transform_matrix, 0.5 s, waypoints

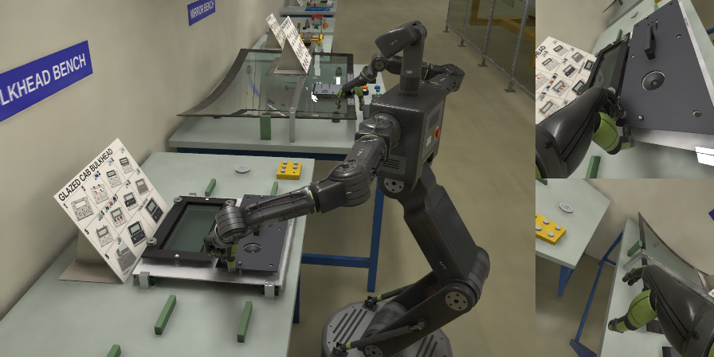R 377 -397 198, 0 0 -100, 98 18 0, 81, tips 15 -1 125, 24 94 126, 7 95 125, -10 40 66, -21 40 59. L 263 662 70, 3 -2 -100, -80 59 -4, 14, tips 17 -26 106, 17 -66 106, 6 -43 74, -10 -41 66, -21 -39 60. Base. Camera -417 1529 846, 48 -76 -43, -85 -53 -1
right matrix: -0.180 0.984 0.004 0.377 0.984 0.180 0.001 -0.397 0.000 0.004 -1.000 0.198; gripper: 0.081; thumb: 0.015 -0.001 0.125; index: 0.024 0.094 0.126; middle: 0.007 0.095 0.125; ring: -0.010 0.040 0.066; little: -0.021 0.040 0.059
left matrix: -0.593 -0.805 0.031 0.263 -0.806 0.592 -0.023 0.662 0.000 -0.038 -0.999 0.070; gripper: 0.014; thumb: 0.017 -0.026 0.106; index: 0.017 -0.066 0.106; middle: 0.006 -0.043 0.074; ring: -0.010 -0.041 0.066; little: -0.021 -0.039 0.060
base: 0.000 0.000 0.000

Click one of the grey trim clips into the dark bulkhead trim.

right matrix: -0.180 0.984 0.004 0.378 0.984 0.180 0.000 -0.395 -0.001 0.004 -1.000 0.199; thumb: 0.015 -0.002 0.125; middle: 0.007 0.094 0.125
left matrix: -0.593 -0.805 0.026 0.266 -0.805 0.593 -0.020 0.649 0.001 -0.032 -0.999 0.099; gripper: 0.015; index: 0.017 -0.068 0.108
